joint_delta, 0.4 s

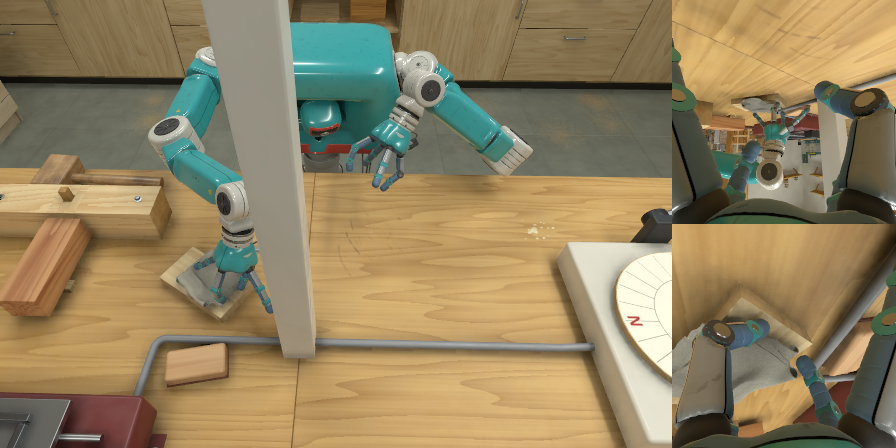R joints 92 26 -59 55 60 -95 74, 660 -143 894, 32 -19 -93, 80 -47 37, 38, tips 0 -26 123, 96 0 109, 0 26 123, -97 0 108. L joints 66 51 -20 131 -102 93 167, 431 131 1005, 46 -50 -73, 19 86 -47, 72, tips 0 43 123, 96 0 108, 0 -42 123, -92 0 112. Torso joints 307. Camera 1118 84 1642, -65 -2 -76, -3 100 0

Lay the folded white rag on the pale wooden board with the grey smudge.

R501494499486501499498497t500502500i500500500m500496500r500500500 L498500499500498499499501t500500500i500500500m500500500r497500497
